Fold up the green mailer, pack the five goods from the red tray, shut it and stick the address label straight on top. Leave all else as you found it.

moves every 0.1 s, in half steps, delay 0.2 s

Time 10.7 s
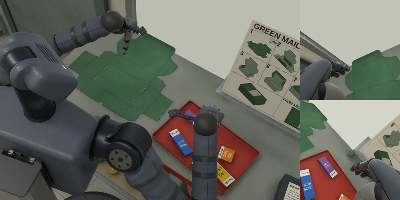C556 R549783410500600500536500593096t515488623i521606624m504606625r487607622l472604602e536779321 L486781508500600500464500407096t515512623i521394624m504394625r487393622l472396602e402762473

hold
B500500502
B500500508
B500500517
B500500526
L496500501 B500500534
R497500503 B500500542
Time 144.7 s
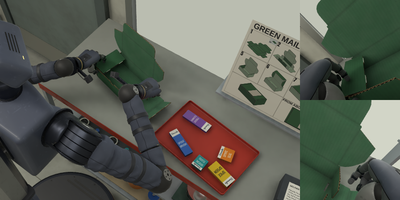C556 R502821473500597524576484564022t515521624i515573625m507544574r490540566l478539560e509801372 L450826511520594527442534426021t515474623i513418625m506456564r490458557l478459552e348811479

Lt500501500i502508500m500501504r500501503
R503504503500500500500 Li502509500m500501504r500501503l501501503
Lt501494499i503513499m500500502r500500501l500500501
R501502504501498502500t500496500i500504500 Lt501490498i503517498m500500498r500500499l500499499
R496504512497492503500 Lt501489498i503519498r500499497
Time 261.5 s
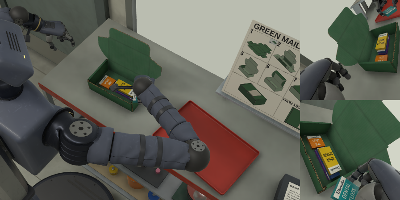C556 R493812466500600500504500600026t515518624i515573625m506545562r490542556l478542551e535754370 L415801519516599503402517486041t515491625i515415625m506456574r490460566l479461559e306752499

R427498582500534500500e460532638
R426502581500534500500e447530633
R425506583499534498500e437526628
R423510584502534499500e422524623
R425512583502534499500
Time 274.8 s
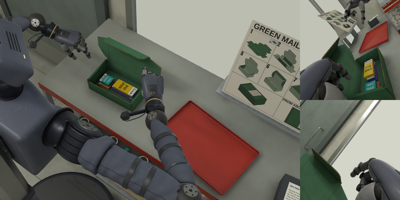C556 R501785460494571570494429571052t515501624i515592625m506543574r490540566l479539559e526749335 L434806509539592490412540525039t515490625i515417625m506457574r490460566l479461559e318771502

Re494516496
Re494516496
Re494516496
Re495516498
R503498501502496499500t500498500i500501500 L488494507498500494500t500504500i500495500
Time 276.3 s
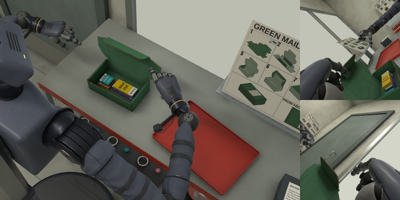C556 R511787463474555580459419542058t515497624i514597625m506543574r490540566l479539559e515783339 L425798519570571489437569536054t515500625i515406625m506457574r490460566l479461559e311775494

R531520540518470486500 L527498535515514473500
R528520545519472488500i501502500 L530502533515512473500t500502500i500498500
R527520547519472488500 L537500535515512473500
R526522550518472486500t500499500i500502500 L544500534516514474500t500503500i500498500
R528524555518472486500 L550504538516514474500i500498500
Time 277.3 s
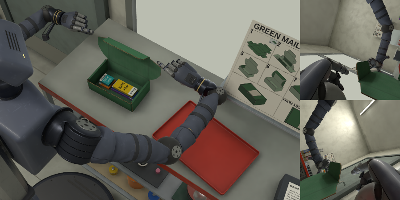C556 R522795483447538576435425492063t514494624i515600625m506543574r490540566l479539559e518788391 L442797535591537484480575563063t515506625i515400625m506457574r490460566l479461559e346793501

hold
hold
hold
R476504499499502503500 L519496488496500501500
R451508502497504503500 L537494475494500500500
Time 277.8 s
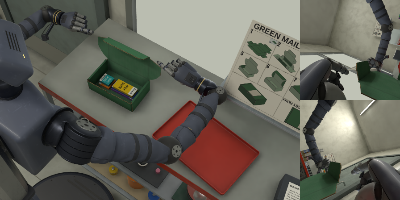C556 R522795484447537576435425492063t514494624i515600625m506543574r490540566l479539559e518788392 L442797535591538485479575563063t515506625i515400625m506457574r490460566l479461559e345793501

R448504521 L547494466
R458498540500502500500 L542498466i500501500
R456498547500502500500 L543502468501498502500
R455498539499502496500t500501500i500497500 L542504470501498504500t500498500i500503500e509506496
R468504517503498486500t501506501i501494501m500500499r500501499 L525504475514502503500i500504501
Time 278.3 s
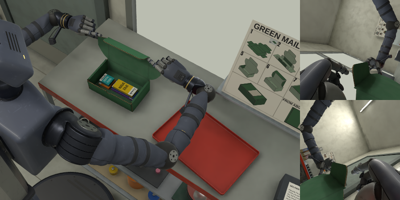C556 R512796489448538577436424494063t514494624i515600625m506543574r490540566l479539559e516792389 L452796528591538484479576561063t515506625i515401625m506457574r490460566l479461559e349796499

R483510494509492473500t500504500i500497500m499500500r500501500 L505506479527508502500t500494501i500508501m500500498r500500498l500500499
R490512485507494469500t500502500i500499500 L493512481532506505500t500493501i500508501m500500497r500500497l500500497
R489512483502500471500t500505501i500495501m500500499r500500499l500500499 L491514482529500508500t501493501i501508501m500500497
R483510474491512482500t500503500i500497500m501500500r500500501l501500500 L485512474515488516500t500493501i501508501m500500497r500500497
R479504468483522494500t500508500i500499500 L479506463497478520500t501495501i502509501m500500497r500500497l501499498
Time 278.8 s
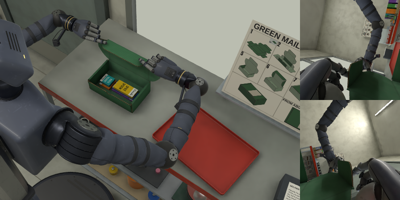C556 R505798491454544577423437489056t515498624i515596626m506543574r490540566l479539559e515792390 L456798522589544489478563574054t514501625i514407626m506456572r490460564l478460557e349795500

R478500472481522507500t501500500i500499500r500500501 L482502466485478517500t501499500i501504500m500500497l501499498
R483500483485516517500t501504501i500494501m500500498r500500498l500500498 L491502478480482508500m500500497r500499498e463498487
R486502491487514522500t501509501i501489501m500500497r500500497 L497506488476486505500t502499500l500500499e476500488
R484506493488512524500m500500497r500500497l501500497 L500508489474488504500t503496500i500504500
R484508493494508524500t502510500i501490500m500500497r500500497l501501497 L499506487473490498500t503494500i500506500r500499499l500500499
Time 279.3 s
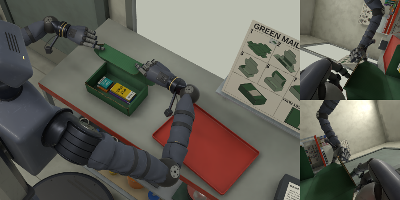C556 R501799485465554576424436510050t514502625i515591626m507544573r490540565l479539558e517793375 L452800516584554499459564565050t513498626i515411626m506456567r490459560l479460554e336794496

R487510494500504526500t502507500i501490500m500500497r500500497 L499506486475494491500t503493500i500508500m500499499r499499498
R488510496502504527500t501506499m500500497r500500497l500500498 L501506487474496489500t501497500i500504500
R488512498502502527500t502501500i500496500m500500497r500500497l500500498 L502508488473498487500t502496500i501504500r499500500
R488512498506500526500t504502500r500501498l500501498 L503506490477498485500t502496500i500504500m500500501r500500501l500500501
R488512498508500525500t506504500i500495499l500501499 L503506492480500482500t503495500i500504500
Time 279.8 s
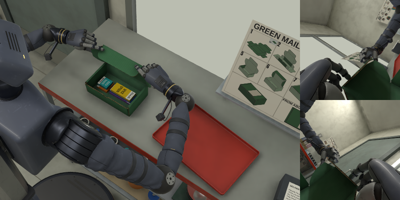C556 R498800483457548577441421517039t510511625i516585626m507544568r490540561l479540555e513797370 L452801512587549492460579546044t512494625i515415626m506456566r490458558l478460553e334798491

R487510501510500524500 L505506491481500479500t503495500i500505500
R491508504511500523500 L506508493482500481500t504495500e531538460
Rt507507500i500492500m500500501r500501501l500500501 L505506496487500490500t504494500i501505500e525526471
R493508505503498507500i500492500m500500502 Lt504494500i501506500
R495506504t505506500 Lt503494500
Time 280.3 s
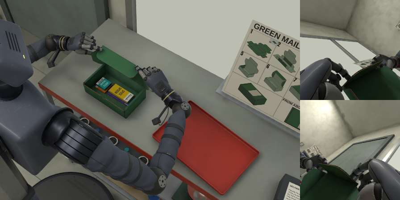C556 R496801482449532580459409510038t510511624i516584625m507544566r490541559l478541553e506803371 L452801510593533486473591533040t512491625i515417626m506456567r490458559l478459554e339807482

Rt505507500 Li500507500m500500501
R494506502498500501500t505508500i500490499m499500500r500500499 Lt503494500i500507499
Rt505509500i500489499m500500499l501500499
Rt505510500i500487499m500500498r500501498
Rl500501498 Lt503493500i500507500r500500501
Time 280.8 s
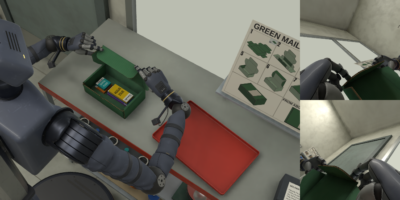C556 R496801482448531579460409509035t510513624i516583625m506544567r490542560l478541554e505804372 L452801510594532486473591532038t512490624i515419626m506456568r490458559l478459554e341808480

hold
Rm500501498r499500498
hold
hold
R499502503498498490500 Li501507499
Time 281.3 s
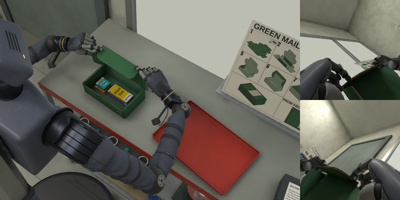C556 R495801482448531579460409509034t509515624i515583625m506545564r490542557l478542552e505804372 L452801510594532486473591532037t512489624i515419626m506456568r490458560l478460554e341808480

R501500502496496478500m500500501 Lt503494500i501505500m500501501r500501501l501500501
R503498501493496472500m500499501r500500501 Lt503497500i501502500m500501504r500501503l501501503
R504498499493494472500l501499501e523480499 Lt503499500i500499500m500500506r500501505
R506498498493494472500t503501500i501492500m500499503r500500502l501499502 Li500499500m500500505l500502503
R506496498493496472500t503495500i501497500m500500506r501497504l500499502 Li500499500l500500502
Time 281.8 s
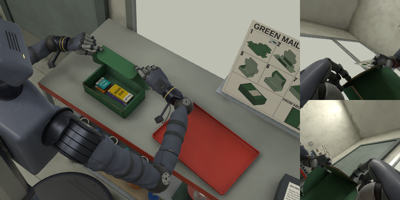C556 R496800482451540577447416510028t512520624i515581625m506545565r490542557l478542552e509801372 L452801510594532486473591532036t512489624i515419626m506457570r490459562l479460556e341808480

R505496496485502474500t502491500i501501500m500499508r500498506l500499506 Lt504498500r500500501l500500502
R502496493476506477500t501492500m500500506r500499503 Lt503495500i500504500
R502494493473510476500t500494500m500500504r500500502 L503502497t503489499i501512499m500500498r500500498l500500499
R500494494474512478500r500500502 Lt503481498i501519498m500500497r500500497l501500497
R499496496479512489500 L502502499t504479498i502521497m500500497
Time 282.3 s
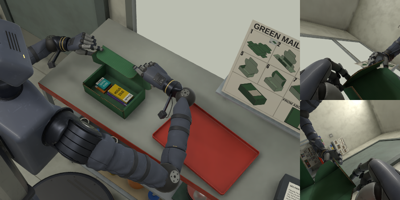C556 R497799481462560571429432520036t515513624i514585625m506543573r490540563l478540558e516793370 L452801510594532486474591532038t513489624i515417626m506457574r490460566l478461559e341808480

R499498498483514500500i501496501r500500502l501499501 Lt504486499i502516498m500500497r500500497l501499497
R499500498486514503500 Lt504496500i501507499m500500497r500500497
R499500496486514503500t500502500 Lt503500500i500504500m500500497l500500498
R496502495488514509500t501508500i500492500m500500499l500500499 Lt503501500i500503500m500500497r500500497l500500498
R497502497492514512500t501509500m500500497r500501498l500500498 Lt503502501i500501500m500500497r500499498l500499498
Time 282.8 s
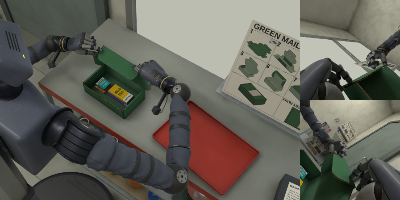C556 R497798480474573563429441539039t514510624i515585626m506544574r490540565l479539560e522785365 L453801510594532486474591532021t512477624i516426625m506456569r490460561l479460555e341808480

R497504497495512515500 Lt503503501i500501500m500500499r500499499l500499500
R497506497495512515500m500500497r500500497l500501498 Lt503504501i499500500m500500501r500499501l500500501
R494506496498512516500r500500498l500501498 Lm500500503r500500502l500501502
R495508498500512517500m500500498 L502504499498502501500t503503500i500501500m500500503l500500502
R495508498501512519500r500501499 L501500502499506509500i501500500m500500503r500500502l500500502
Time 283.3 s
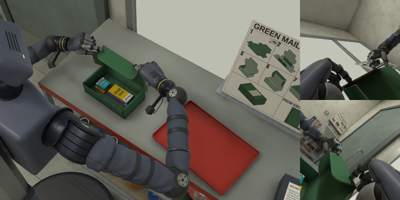C556 R496798479473574561442436551034t511514624i515583626m506544571r490540563l478539557e522784361 L452801510594532486474591532026t512481624i515423625m506456567r490459560l478460554e341808480

R494508500503512518500r500501499l501500499 L501498502500510515500t503503500i500499500m500500504r500501504l501501503
R494510500505514524500t504505500i501491499m500500499 L502498499492506512500i500499500m500500505r500501505
R492512501507518529500r500500499 L502502493483498505500t503500500i500501500r500501503l501501503
R490512502511516532500m500500499l500500499 L501502491476492499500i500503500r500500502l500500502
R490514502514512531500 L503502490474490495500t504494500i501506500
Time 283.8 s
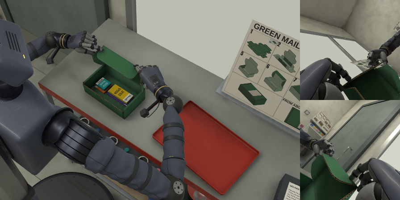C556 R495798478467566567461426555030t512518624i515582625m506544569r490541561l479540556e519788356 L452801510590538480469590530032t512485624i515420625m506457573r490460565l479461558e340805484

R493514505515510528500t503501500i500495500m500500501r500500501l500500501 L505502491475490491500t504491500i501508500m500500498r500499498l500499499e515534447
R493512505515508522500t503497500i500497500m500500504r500500502 L503504492478492487500i501507499m500500497r500500497l500500498e528538440
R495510504510504513500t502495500i499499500m500500506r500498503l500500503 L504504494486496491500t503492499i501507499m500500497l500500497
R497508503504502505500t502495501r500499503 Lt502493499i500507499m500500497r500500498l500500498
Rt503496501 Li500507499m500500497r500499498l500499498
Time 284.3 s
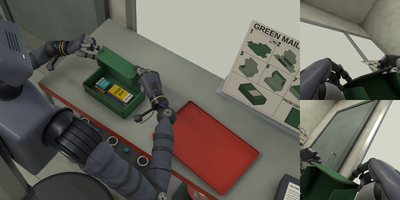C556 R492799479460549577486413547029t513518624i516580625m506544571r490541562l479540556e505801354 L452801508594527480474596509026t513481624i515423625m506456572r490460564l479461558e342812474

R500504504i500497500r500500502l500500501 Lt501495500m500500497r500499498l501499498
Rr500500502l500500501 Lm500500497r500500497l501499498
Rt502502500l500499501 Lt501499500i501505500r499499498
Rt502509499i501492500m500500498r500501499l501499500 Lt501500500i501503500
Rt501509499m500500497r500500498l501500498 Lt501501500m500500501r500500501l500500501
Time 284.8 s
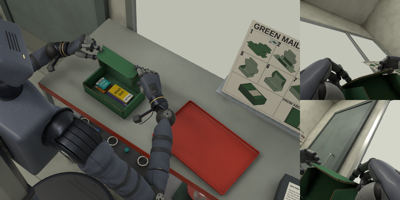C556 R492800479460548578487413547034t514513624i515581625m506544574r490540566l478540559e503802354 L453800508594527480475596508022t514477624i515424625m506456568r490459560l479460555e343813472

Rm500500497r500500497 Li500502500m500500502l500501501
Rm500500497r500500497 Lt501502500m500500503r500500502l500501502
Rl500500498 Lr500500502
Rm500500497r500501498 Li500502500m500500502
Rm500500497r500501498l500500498 Lr500500502l500500501
R497506499503500497500t501503500i501495500m500500497r499501498l500501498 L497504499503502497500t501502501i501502500m500500502
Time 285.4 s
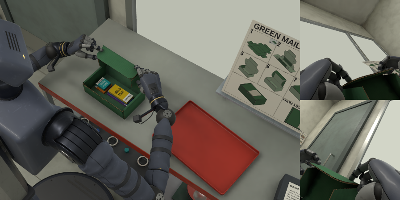C556 R492800479460548578487413547029t514518624i515581625m506544570r491540563l479540557e503802354 L453800508594527480475596508023t514478624i515423625m506456570r490459562l479460556e343813472

R489510487515500488500t501501500i501496500r499501498 L490510491511512489500l500500501
R480516478523496482500t501500500i500497500m500500501 L484516482519520482500
R478520476527490481500t501499500i500497500r500500501l500500501 L482518481524522480500i500502500l501500501
R481522479525484482500i500498500m500500503l501499502e461528511 L484520482525522482500
R482522481521482483500t501499501r500500502 L485520484524524484500r500501501
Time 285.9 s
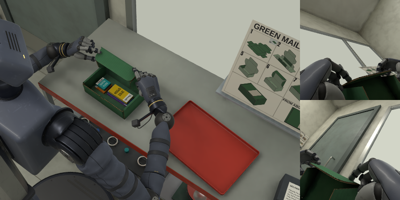C556 R490801476462543582480410538029t514518624i515581625m506544567r490541560l478541554e498806353 L451802506594522475482597517026t514480624i515422626m506456572r490459564l478460557e345813472

R483522485518482484500t501500501i501496500m500500502r500500502l501499502 L488518485523524487500
R487518490513484489500t501503500i501493500r500500501l500500501 L491516488518522491500m500500501
R491514493509486490500t501505499i500492499m500500498r500500498l500501498 L494514491515518494500
R493512494507488491500i500492499m500500497l500500498 L497512493514516497500
R494512496507488491500t501503500i500494500m500500497r500500497l500501498 L497510493514516497500
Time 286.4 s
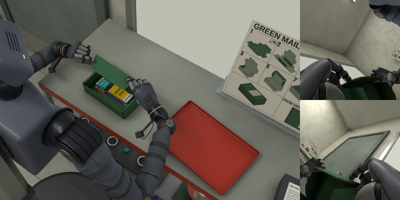C556 R486805471456534583463409517031t514517624i515582626m506544570r490541562l479539557e493810355 L447806501590516460500592539027t514481625i515422626m506456572r490460565l479460558e351812478

R496514495507486491500t501501500i501496500r500501499 L497510493514516497500
R496514495506486489500t501500500i501497500 L498510494514516499500
R496514495506486489500t501499500i501498500m500500502r500500501l501499501 L498510494514518499500
R496516495505486490500t501498500i500498500r500499502l501499502 L498510494514518499500
R494514496505486490500m500500503r500499503 L499510496515516500500
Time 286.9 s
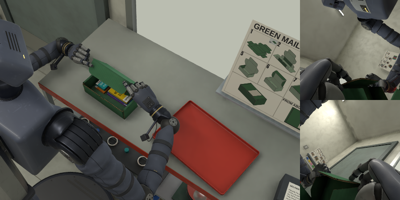C556 R484808469449532580454411507029t514518624i515581625m506544567r490542560l478541554e495809359 L445809499585520450509586550027t514481625i515422626m506456573r490460565l479460558e355810483

R494514496505484490500t501500500i500496500l500500502 L499512496515516500500
R494514496505484490500t501505500i501492500l500500501 L499512496516518502500
R497512497504486488500t501506500i501492500m500500499r500501498l500500499 L500512496516518502500
R497512497502486488500t501507500i501492500m500500498 L500512496516516502500e513484523
R497510497501486491500t500506499i500492499m500500497r500500497l500501498 L500512496514514503500
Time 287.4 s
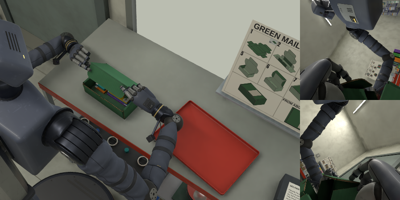C556 R482811467442534574446416496031t514516624i515581625m506544570r490541563l479540557e498808363 L443813497576528441517579560027t514481625i515422626m506456573r490460565l479460558e360806488

R497510499501486491500m500500497r500501498l500501498 L499510496514514503500
R496514500501486487500t500503500 L499512496518514502500
R496518500503484481500i500497500m500501500l501500500 L498516494522516500500
R497518499504484483500t501500500i500498500m500500502r500499501 L499518496522514500500e505482519
R498510501503490490500i500499500m500500503r500499502l500499502 L499510498513508499500t500499500i500502500
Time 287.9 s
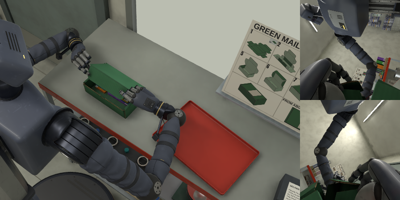C556 R481814465437540567438422488024t515521624i515576625m506544566r490542559l478541554e502806367 L443816496567539437524570568027t515481625i515423626m506456573r490460565l479460558e363803493

Rm500499503r500499503l500499502
Rl500499502 Lt500502500i500501500
Rm500500502r500500502l500500502
Rm500500502
Rr500500502
